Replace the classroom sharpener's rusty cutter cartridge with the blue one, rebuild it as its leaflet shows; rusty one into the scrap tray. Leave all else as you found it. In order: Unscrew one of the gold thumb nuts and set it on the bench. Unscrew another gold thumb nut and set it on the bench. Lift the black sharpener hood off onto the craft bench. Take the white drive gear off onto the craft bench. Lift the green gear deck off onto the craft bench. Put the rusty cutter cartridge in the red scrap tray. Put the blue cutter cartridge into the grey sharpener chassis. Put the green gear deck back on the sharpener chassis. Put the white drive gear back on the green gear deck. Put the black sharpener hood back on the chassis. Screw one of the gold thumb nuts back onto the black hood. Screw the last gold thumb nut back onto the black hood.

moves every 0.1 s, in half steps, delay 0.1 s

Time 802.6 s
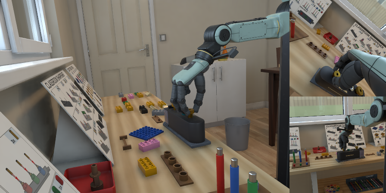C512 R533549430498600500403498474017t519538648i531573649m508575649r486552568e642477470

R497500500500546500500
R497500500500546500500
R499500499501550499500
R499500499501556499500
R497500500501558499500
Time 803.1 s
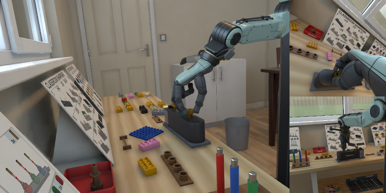C512 R533549430497600501402497518017t518538648i531573649m508575649r486552568e638477470

R497500500501558499500
R497500500501558499500t505524491
R497500500500558497500
R499500501500558497500
R499500501501558499500
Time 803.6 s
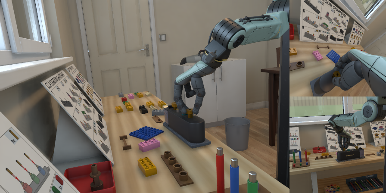C512 R532549430498600502425497567017t518538648i531572649m508575649r486552568e627477463

R497500500500558497500
R497500500500558497500
R499500501501558496500
R499500501501558496500t507524492m499490496
R497500500500558497500
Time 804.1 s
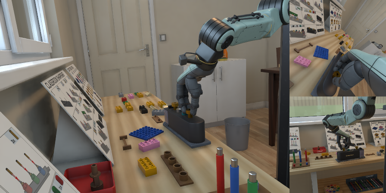C512 R532549431499600502471497596017t518538648i531572649m508575649r486552568e613474452

R499500501500558497500
R499500501500556497500
R499500501499556496500
R499500501497548497500
R499500501499536499500
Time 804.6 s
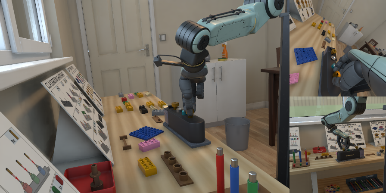C512 R532549431500600503524497597017t519538648i531573649m507575649r486552568e598468444

R499500501500522497500
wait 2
Rt505520494i498490497m500491497
Rt502509498i499496499m500496499
Rt500499500i500501500m500500499
Rm500501500
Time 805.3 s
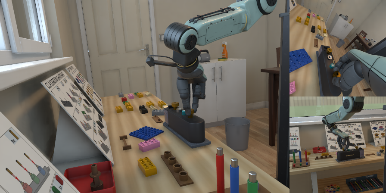C512 R532549431501600503541497591019t518537648i531574650m507576650r486552568e593466443

hold
R500500500t501500500i500501500m500501500
Rt501498500i500502500m500502500
Rt501494500i500507500m500506500r500499502
Rt501492500i500509500m501509500r500498506
Rm501506500r500499506
Ri499503500m501502500r500499507
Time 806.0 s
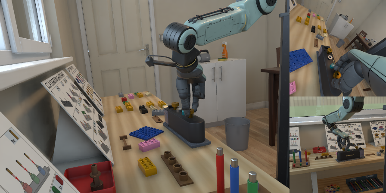C512 R532549431502600502541497591033t519530648i531581650m507583650r487551570e593466443

Rm500499500r500499506
Rr500498504
Rr500499502
hold
Rr500500501
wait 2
R501496501
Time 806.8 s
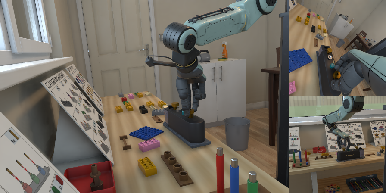C512 R532549431502600502541497591038t519527648i530584650m508585650r487548580e593466443

R503492503
R501494501500486500500
R501498501500466500500
R503500500500444500500
R501500499499424501500
